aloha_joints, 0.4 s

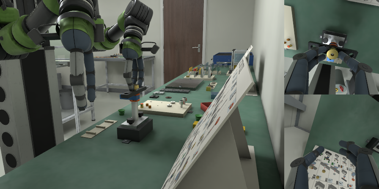R joints 11 -5 121 -29 -87 -137, 442 -348 212, 0 0 -100, -50 87 0, 38, tips 0 -28 145, 12 27 147, -12 27 147. L joints -30 -3 113 30 -87 129, 391 -16 174, -1 5 -100, 8 -100 -5, 30, tips 0 25 145, 12 -22 146, -12 -22 146. Torso joints 816. Base. Camera 711 -693 313, -39 89 -23, 92 39 -3
[-0.523, -0.048, 1.964, 0.524, -1.526, 2.256, 0.24, 0.000, 0.025, 0.145, 0.012, -0.022, 0.146, -0.012, -0.022, 0.146, 0.200, -0.084, 2.107, -0.501, -1.520, -2.398, 0.30, 0.000, -0.028, 0.145, 0.012, 0.027, 0.147, -0.012, 0.027, 0.147, 0.816, 0.000, 0.000, 0.000]

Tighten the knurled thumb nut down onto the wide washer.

[-0.602, -0.112, 2.027, 0.194, -1.276, 2.843, 0.23, 0.000, 0.025, 0.146, 0.012, -0.019, 0.147, -0.012, -0.020, 0.147, 0.200, -0.082, 2.105, -0.502, -1.520, -2.398, 0.30, 0.000, -0.028, 0.146, 0.012, 0.027, 0.146, -0.012, 0.027, 0.147, 0.816, 0.000, 0.000, 0.000]
